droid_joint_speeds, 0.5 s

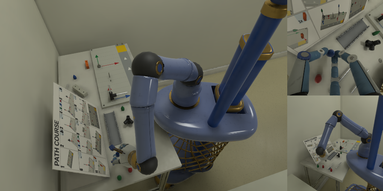R joints -42 48 29 110 -69 70 -107, 369 285 60, 50 -44 -75, -70 -71 -5, 11, tips 0 -29 146, 6 2 147, -5 1 147. Torso joints 562. Base. Camera 238 611 868, 4 -64 -77, -100 -5 -1

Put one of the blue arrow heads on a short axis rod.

[0.09, -0.07, -0.09, -0.29, 0.79, 0.35, 0.75, 0.90, 0.000, 0.007, -0.002, -0.008, -0.004, -0.006, 0.008, -0.004, -0.006, 0.000, 0.000, 0.000, 0.000]
